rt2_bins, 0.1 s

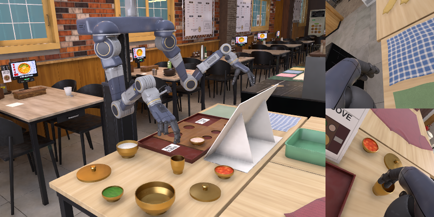R 473 -250 111, 0 1 -100, 99 -15 -1, 90, tips 15 -6 124, 24 99 125, 7 100 125, -10 40 66, -21 39 60. L 408 551 183, 0 0 -100, -94 -35 0, 96, tips 15 12 123, 21 -106 124, 4 -106 125, -13 -107 122, -28 -104 102. Base. Camera 1167 -1057 547, -64 72 -28, 75 66 -4

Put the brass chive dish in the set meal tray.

0 129 111 128 127 127 123 16 128 128 128 128 128 128 128 128 128 128 128 128 128 128 128 128 128 128 128 128 128 0 128 128 128 128 128 128 128 128 128 128 128 128 128 128 128 128 128 128
